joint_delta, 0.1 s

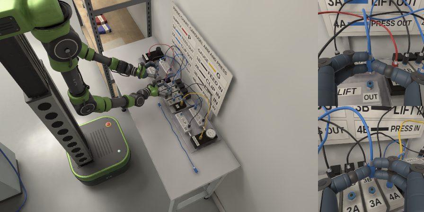R joints -9 -8 68 148 -26 -64, 569 -182 910, 95 -31 -9, -30 -95 11, 3, tips 0 -9 126, 12 12 131, -12 12 131. L joints -25 -2 61 139 -30 -57, 566 5 909, 99 -8 -9, -9 -99 -10, 3, tips 0 9 126, 12 -12 131, -12 -12 131. Torso joints 780. Base. Camera 113 -953 2105, 23 49 -84, 90 -43 0

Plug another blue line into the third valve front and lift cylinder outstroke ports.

R501534406560443431497t500515490i500485491m500485491 L499540392576444409497t500486491i500514491m500514491 B500500500
